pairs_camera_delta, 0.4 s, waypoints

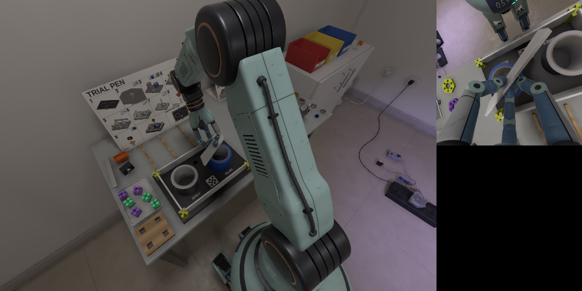R -24 -5 691, 33 83 46, -88 9 47, 2, tips 0 -12 147, 6 4 145, -6 4 146. Base. Camera 710, 0 -60 -80

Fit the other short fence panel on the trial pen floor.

position x=+22 y=-12 z=+8 rotation rx=+2.8 ry=-16.7 rz=-4.7 grip=+2 thumb thumb_x=+0 thumb_y=+17 thumb_z=-10 index index_x=-12 index_y=-14 index_z=-10 middle middle_x=+13 middle_y=-14 middle_z=-12 | base forward=+0 left=+0 turn_left=+0.0
